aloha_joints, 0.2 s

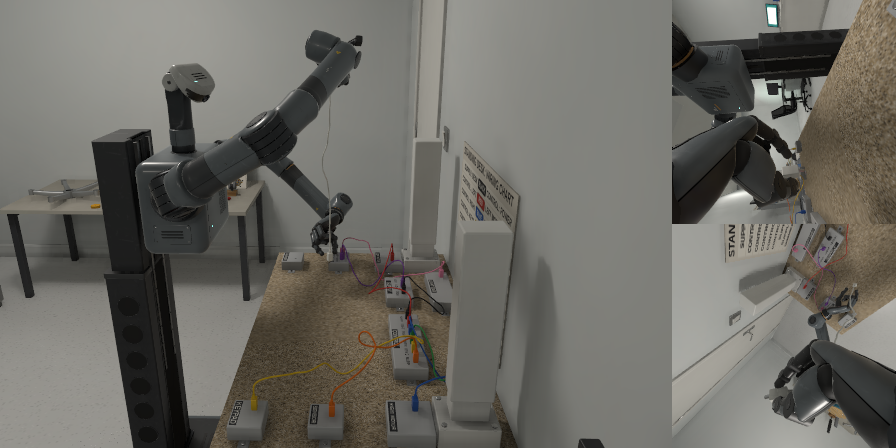R joints 113 47 -63 79 -45 48 -25, 473 197 727, 10 96 26, 13 25 -96, 3, tips 15 32 123, 24 58 125, 6 45 63, -14 43 56. L joints 39 84 -78 93 -15 76 -9, 424 220 139, 31 -79 -53, 85 48 -21, 16, tips 17 -24 124, 25 -68 125, 6 -44 75, -13 -41 66. Torso joints 652. Base. Camera 497 -1399 808, -3 94 -34, 100 3 0
[0.683, 1.471, -1.368, 1.628, -0.268, 1.334, -0.153, 0.16, 0.017, -0.024, 0.124, 0.025, -0.068, 0.125, 0.006, -0.044, 0.075, -0.013, -0.041, 0.066, 1.965, 0.818, -1.105, 1.382, -0.789, 0.842, -0.433, 0.03, 0.015, 0.032, 0.123, 0.024, 0.058, 0.125, 0.006, 0.045, 0.063, -0.014, 0.043, 0.056, 0.652, 0.000, 0.000, 0.000]

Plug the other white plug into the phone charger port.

[0.683, 1.472, -1.368, 1.628, -0.268, 1.333, -0.153, 0.16, 0.017, -0.024, 0.124, 0.026, -0.068, 0.125, 0.006, -0.044, 0.074, -0.013, -0.041, 0.066, 1.965, 0.818, -1.105, 1.383, -0.789, 0.842, -0.432, 0.00, 0.018, 0.041, 0.121, 0.023, 0.048, 0.122, 0.006, 0.045, 0.063, -0.013, 0.042, 0.056, 0.652, 0.000, 0.000, 0.000]
